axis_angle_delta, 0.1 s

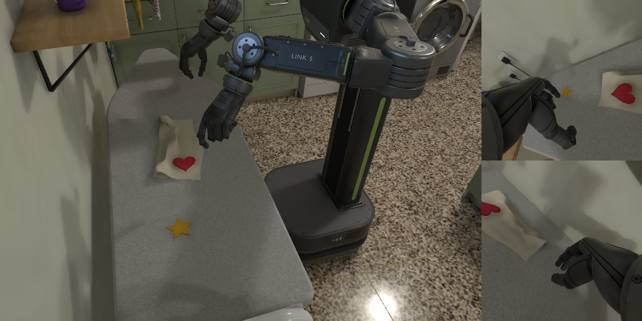R 519 60 999, 0 0 -100, 100 0 0, 14, tips 12 26 105, 18 52 105, 4 53 105, -11 53 102, -23 54 92. L 530 391 1025, 0 -1 -100, -85 -53 1, 41, tips 12 -3 97, 13 -76 99, 5 -37 62, -8 -34 55, -18 -33 50. Camera 656 1025 1563, -20 -70 -69, -96 28 -1

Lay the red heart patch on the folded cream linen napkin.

right position: 0.0 0.0 0.0; gripper: 1.4; thumb: 0.0 -0.1 0.0; index: 0.0 0.0 0.0; little: 0.0 0.0 0.0
left position: -0.2 0.3 0.2; rotation: 0.35 0.93 0.09 0.4; thumb: 0.0 0.0 0.0; middle: 0.0 0.0 0.0; ring: 0.0 0.0 0.0; little: -0.1 0.0 -0.1
